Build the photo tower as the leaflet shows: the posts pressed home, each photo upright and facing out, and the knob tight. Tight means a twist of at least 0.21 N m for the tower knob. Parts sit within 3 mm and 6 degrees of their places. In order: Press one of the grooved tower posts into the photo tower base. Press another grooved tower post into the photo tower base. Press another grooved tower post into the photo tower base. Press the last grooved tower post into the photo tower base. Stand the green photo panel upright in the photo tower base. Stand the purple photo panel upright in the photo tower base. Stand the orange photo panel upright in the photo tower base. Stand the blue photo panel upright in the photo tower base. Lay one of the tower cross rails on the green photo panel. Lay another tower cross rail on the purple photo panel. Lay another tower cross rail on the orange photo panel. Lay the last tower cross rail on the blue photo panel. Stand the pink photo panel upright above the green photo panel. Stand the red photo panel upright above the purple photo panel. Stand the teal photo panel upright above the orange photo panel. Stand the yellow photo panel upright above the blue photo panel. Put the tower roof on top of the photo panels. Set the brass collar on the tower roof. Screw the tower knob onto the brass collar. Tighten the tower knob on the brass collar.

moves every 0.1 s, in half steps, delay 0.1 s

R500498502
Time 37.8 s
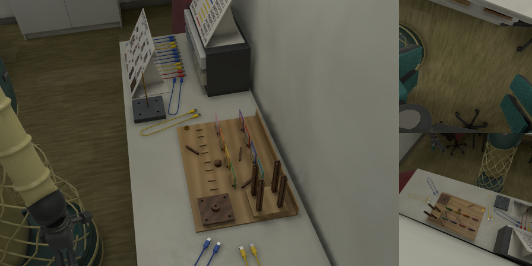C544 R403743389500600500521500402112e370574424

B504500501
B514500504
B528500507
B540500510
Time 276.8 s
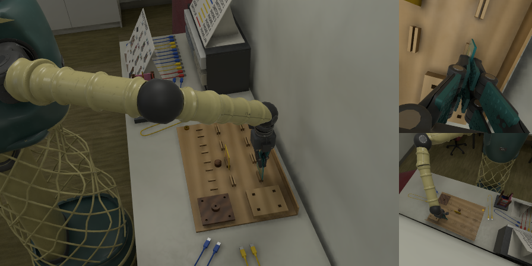C544 R546780504500600500598500518002e469652442

R490452508500496500500e489480483
R483442512500494500500
R472442522500488500500
R459448536500482502500
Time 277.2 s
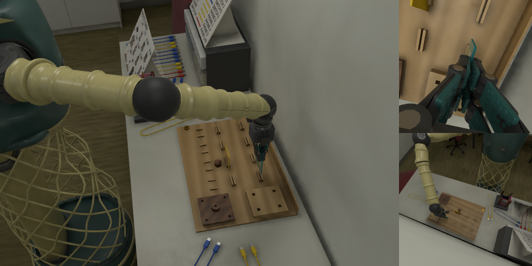C544 R544769506501600500598499522002e466646439

R445454551500476502500
R436456563500472502500e494470501
R430458566500472502500e493468503
R423460567500470500500e494466507
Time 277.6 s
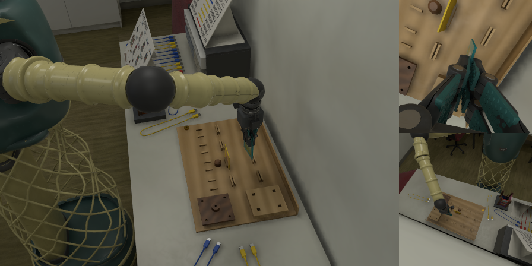C544 R531759518500600500592500540002e465638439

R418458570500470500500e496468509
R416458569500470502500e497470512
R417456567500470502500e498468518
R417456567500470502500e499468522
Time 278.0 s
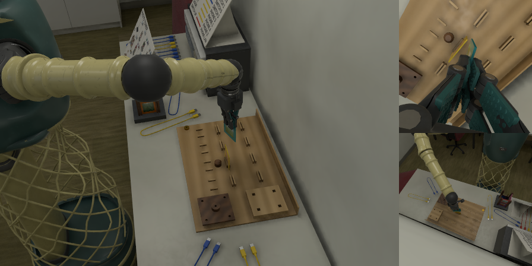C544 R513750532501600499580500559002e464630441

R419456568500470502500e499470520
R423456567500470502500
R421460568500470502500
R418462570502470502500e504472536
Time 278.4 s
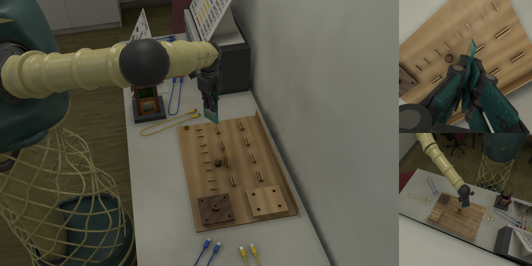C544 R496740546501600499565500576002e464623448

R418464570502470502500e506478538
R423464567500470500500e506476545
R423460567500470500500e505474548
R423456569500470502500e503470548
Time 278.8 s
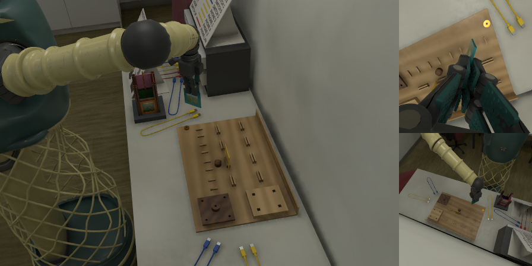C544 R480733559501600499548500588002e465618455

R421458568500470502500e504474554
R421460566500470502500
R421460566502470502500
R421458566502470500500e499474559
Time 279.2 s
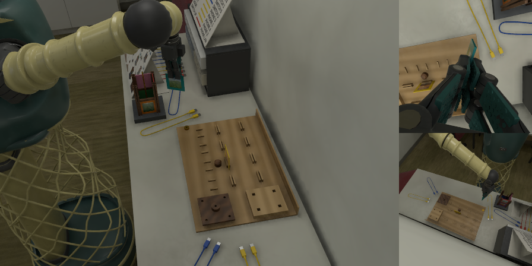C544 R463724573501600499527501596002e465612467

R417456567500470500500e500478564
R415458569500470502500
R418466572500470502500
R423480569502472502500e498486580
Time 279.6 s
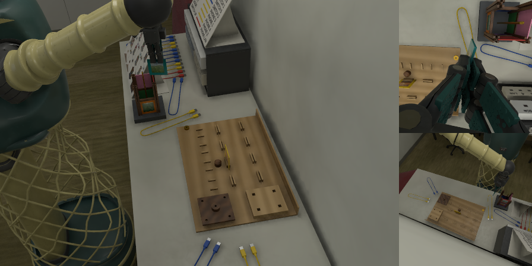C544 R443714590501600499501501600002e464604486

R433506559502474502500e504504573
R449530546502478502500e509518568
R468550532502484500500e512526556
R483558521502490500500e514530544
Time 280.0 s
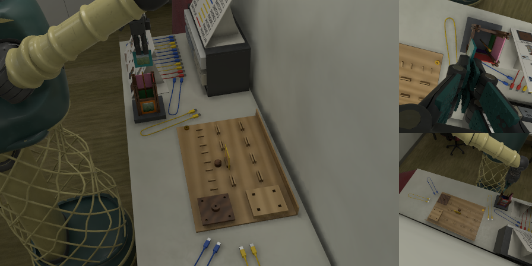C544 R429717601501600499483501598002e465606501

R490572510e516538538
R495578503e515538534
R500566500e513534525
R502542500e509522516
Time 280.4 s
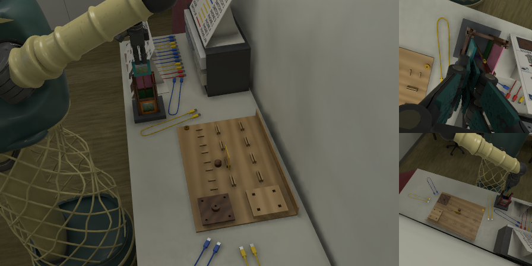C544 R427731603500600499480501598002e468612508

R500520500e505514507
hold
hold
hold
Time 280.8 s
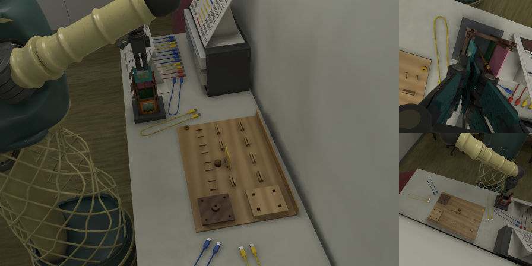C544 R427736603500600500480500598002e469616509

R498508498
R497518495498500498500
R497520495
R498518498
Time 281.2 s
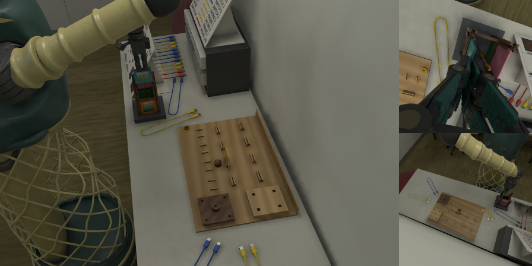C544 R427739603501600499480501598002e469616511

R498516500
R498514500
R500508500
R500504500
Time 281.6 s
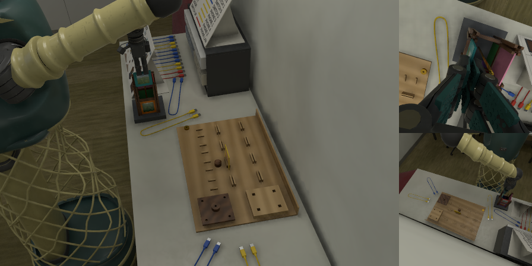C544 R427742602501600499480501598002e469617512

R500500500500500500500
hold
R498502500
R498510500e503510503
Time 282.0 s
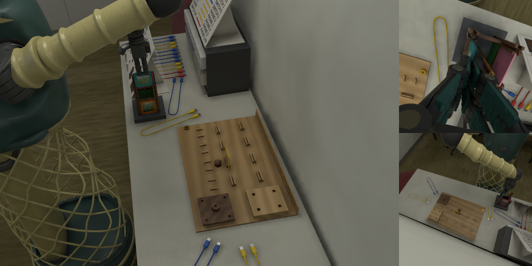C544 R427743602501600500480501598002e469618512

R498520500e507516506
R500534500e508522512
R500546498e509528516
R498552498e508532518
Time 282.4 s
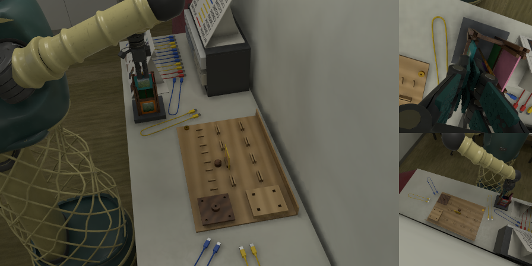C544 R427750602501600500480501598002e471623515

R498550498e508532518
R498542498
R498532498
R498522498
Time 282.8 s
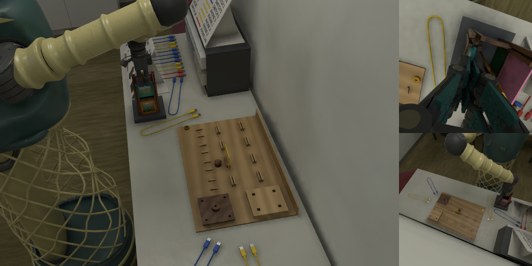C544 R427759602501600500480500598002e472628518

R499516496
R499510496
hold
hold
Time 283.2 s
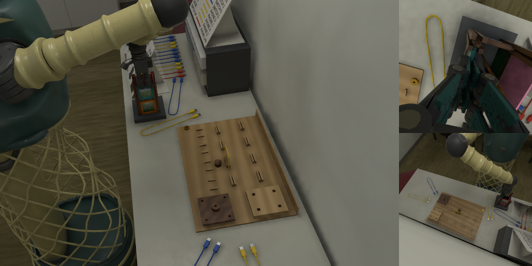C544 R427760602501600500480500598002e472629519

R499504496498500500514
R499504496498500500512
hold
hold
hold
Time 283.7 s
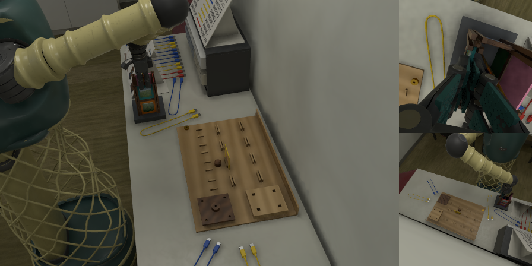C544 R427760602501600500480500598002e472629519

hold
hold
hold
R500496502
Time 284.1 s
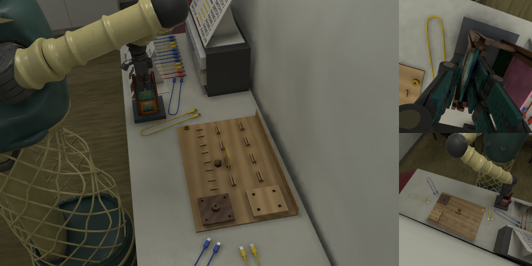C544 R427761602501600499480501598018e472629519

R500484502
R498468502e497482487
R497442503e493468478
R499418504500500500522e488452471
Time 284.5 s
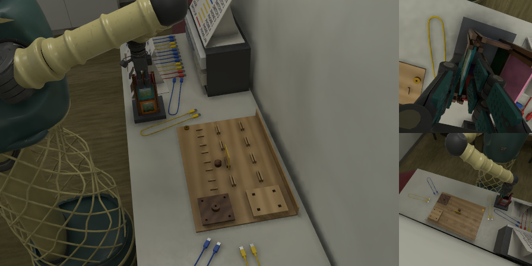C544 R426754602501600499480501598018e471625517

R503404503e484442463
R506406499500502500500e483444459
R512422491500508500500e488458454
R521440478500514500500
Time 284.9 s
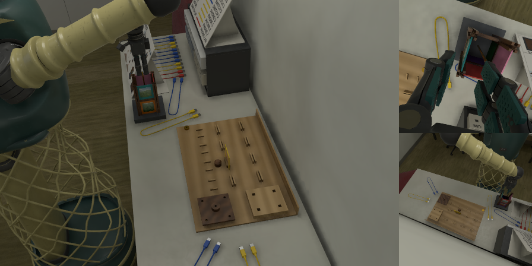C544 R427736602502600500482501598040e469616510

R537460465500522502500
R552474452500530502500
R567496441500534500500e499498422
R574516435500536500500e504512421
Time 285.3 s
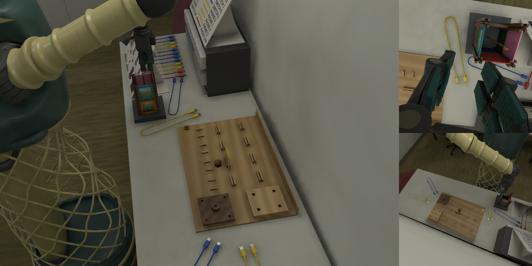C544 R439728592501600500504500600040e467610492

R576528435498538500500e504518427
R576532437498538500500
R574534437500538500500
R574534435500538500500e499520434
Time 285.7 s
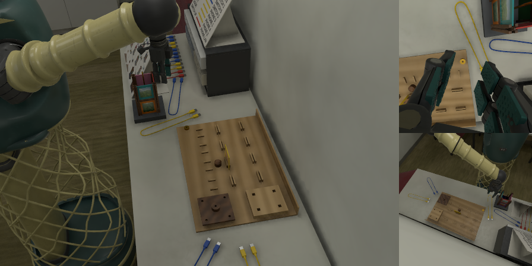C544 R456735578500600500532500595040e468614476

R571534430498538498500e499522434
R568534425498538498500e495520433
R572532428500538500500e492520435
R577532433500538500500e493522441
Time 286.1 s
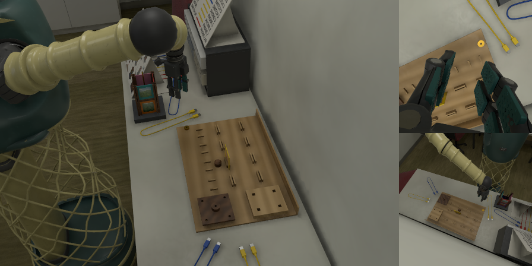C544 R472743562500600500558500582040e467619461

R579532434498538498500e495524452
R579534434498538498500e494524455
R576536435500538500500e495524460
R572536436500538500500e496526464
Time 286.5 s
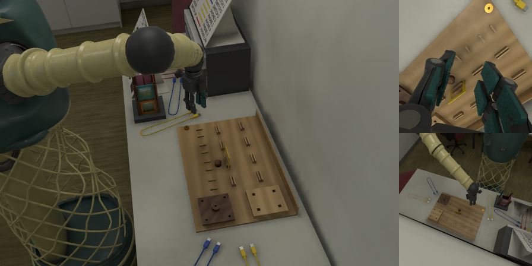C544 R489750548499600500579501561040e466625451

R570534434498538498500e496526464
R569534434498536498500e494526464
R568536436500536498500e496526472
R567538441500536500500e499530477
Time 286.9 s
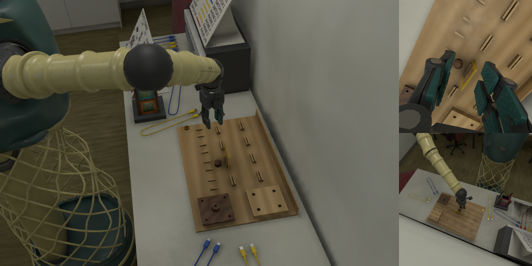C544 R505758533500600500593500537040e465631443

R555540455500530500500
R539546466500522498500
R523550479498514498500
R511550488498508498500
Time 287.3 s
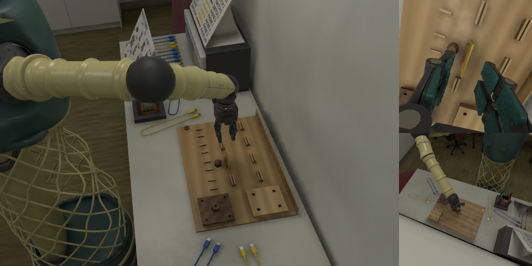C544 R515769525499600500598501519040e466638443

R503544497
R498532500e506522501
R498516502e502512498
hold
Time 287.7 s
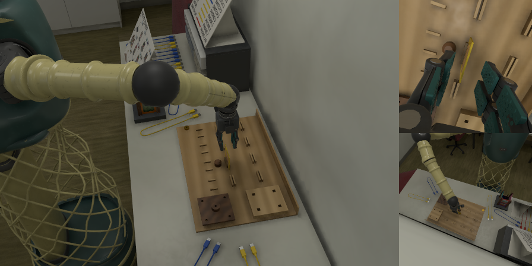C544 R515776524500600500598500518040e468642444

hold
hold
hold
R500500500
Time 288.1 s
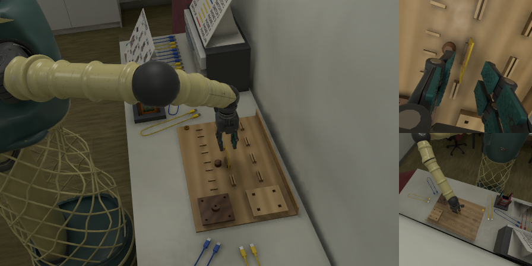C544 R515776524500600500598500518040e468641444

R500506500
R500518502
R499532504
R499542504502500500500
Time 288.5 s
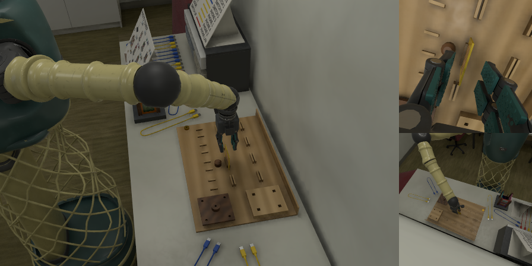C544 R515780525500600499598500518040e469643446

R498542502
R498530500e505524503
R498518500
hold
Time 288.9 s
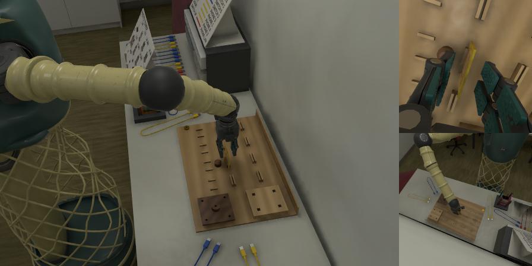C544 R515787525499600500598500518040e470647447

hold
hold
hold
R500500500500500500460
hold
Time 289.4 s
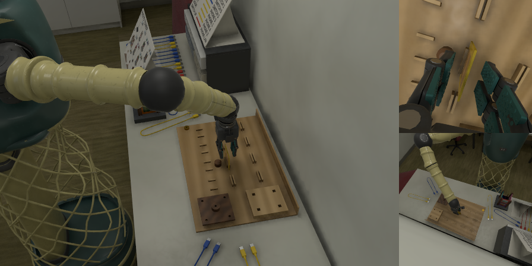C544 R515787525500600500598500518040e471648447

hold
hold
hold
hold
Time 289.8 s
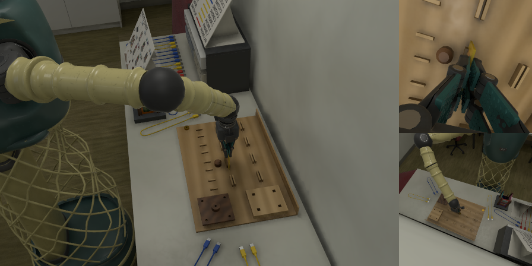C544 R515787525500600500598500518002e471648447

R498494502
R500488500
R500478500
R500470500
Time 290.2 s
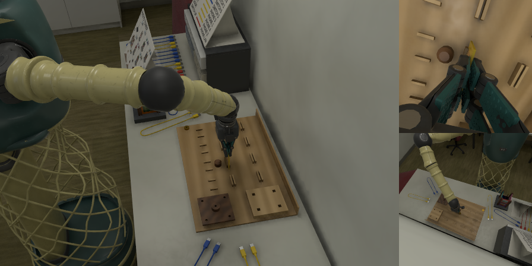C544 R515785525500600500598500518002e470647446

R500470500
R498478500
R500486500
R500494500
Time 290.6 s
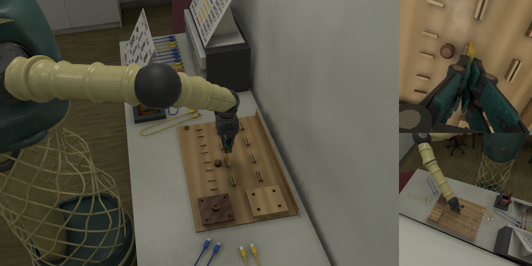C544 R515780524500600501598500518002e469643445

hold
hold
R498486502
R498472502e492488488
R495452505e490476490
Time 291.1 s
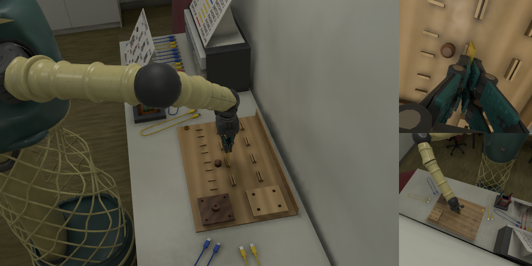C544 R515778524500600501598500518002e468642444

R491440510e488466491
R481438522e489466495
R466444533e492470500
R449450546e495464513
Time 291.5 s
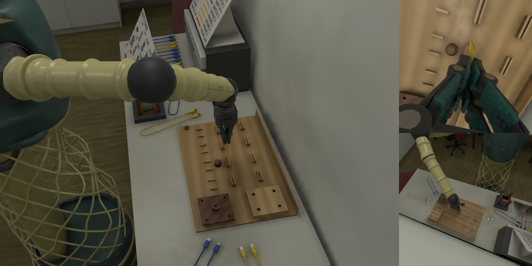C544 R513767527500600501598500518002e466636442

R436454557e499462524
R428458564e502466529
R426458565e502464535
R426456565e501462539
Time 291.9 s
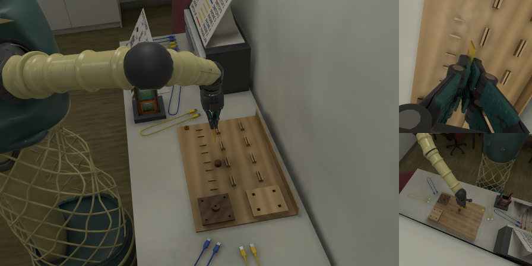C544 R500757538500600500598500518002e465628447

R427454567e501464541
R427454567e500464543
R425456567500498502500e501466548
R427456567e501466551
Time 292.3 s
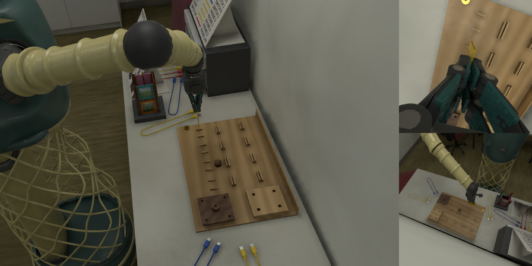C544 R481746554500600500598500518002e465617458

R427454567e500464555
R428454564e496464552
R428452562500500500500e495464550
R428454562e494466554
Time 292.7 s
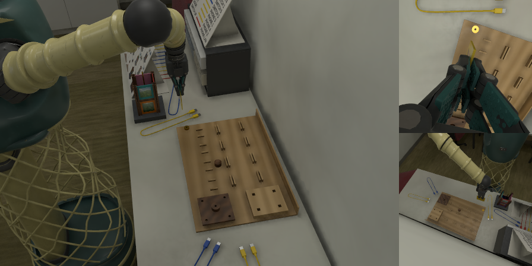C544 R465736568500600500598500519002e464609470

R426454563e491462559
R425454567e490464563
R425456567e490470563
R426456563e486468562
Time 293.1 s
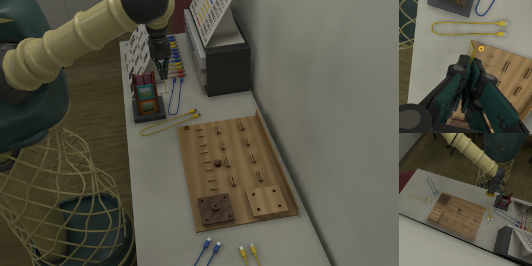C544 R449726582501600500598500519002e462601484

R427454561e482466562
R424454563500498500500e481466563
R422456564e478470569
R423468567e479474573
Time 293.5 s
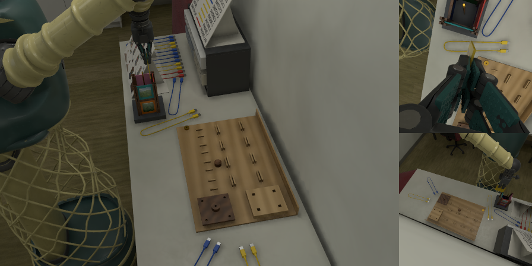C544 R432716595501600499598499520002e457593499

R428484564e482484578
R440510554
R455534543
R471552528
